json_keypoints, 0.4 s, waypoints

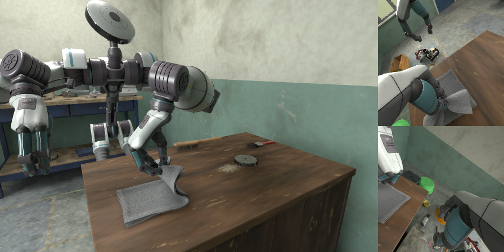R 743 -311 153, 0 0 -100, 100 -8 0, 42, tips 22 27 153, 30 89 154, 6 90 154. L 812 -37 105, 0 34 -94, 3 94 34, 2, tips 21 -41 155, 31 -62 155, 6 -64 154. Camera 1335 -234 369, -84 48 -25, 50 87 0
{"right": {"points": [742.8, -311.2, 273.1, 712.3, -308.5, 152.9, 774.4, -313.6, 153.2], "thumb": [21.6, 26.8, 153.1], "index": [29.8, 89.4, 154.3], "middle": [5.7, 89.8, 154.2]}, "left": {"points": [811.6, -78.0, 217.6, 812.4, -26.9, 108.5, 811.7, -47.2, 101.1], "thumb": [21.4, -40.9, 154.8], "index": [31.3, -62.3, 154.9], "middle": [6.1, -63.5, 153.9]}}

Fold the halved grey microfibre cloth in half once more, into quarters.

{"right": {"points": [741.8, -310.5, 273.0, 712.2, -308.0, 152.7, 774.2, -313.1, 153.4], "thumb": [21.6, 26.9, 153.1], "index": [29.9, 89.3, 154.3]}, "left": {"points": [809.5, -135.5, 181.5, 811.6, -72.8, 78.7, 811.1, -90.6, 69.7], "thumb": [25.4, -80.0, 139.1], "index": [28.5, -40.1, 144.6], "middle": [6.8, -54.3, 149.3]}}
